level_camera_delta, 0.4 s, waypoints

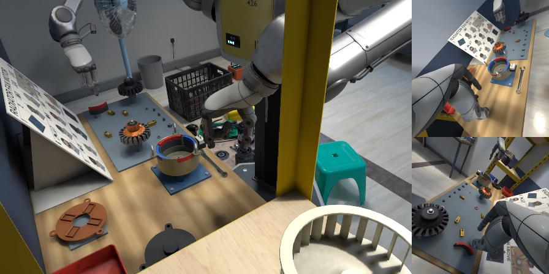R -406 456 990, 1 100 0, 51 0 -86, 12, tips 15 30 134, 17 70 136, 6 48 81, -11 43 71. L 10 387 540, 0 100 0, 98 0 -19, 31, tips 13 -18 134, 16 -83 135, 7 -47 80, -11 -44 71. Base. Camera 553, -5 56 82, 100 8 0

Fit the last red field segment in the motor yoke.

R492548509500506501501t500500500i499501500m500500499r500500500 L500500500500500500499t500500500i500500500m499501500r500501499
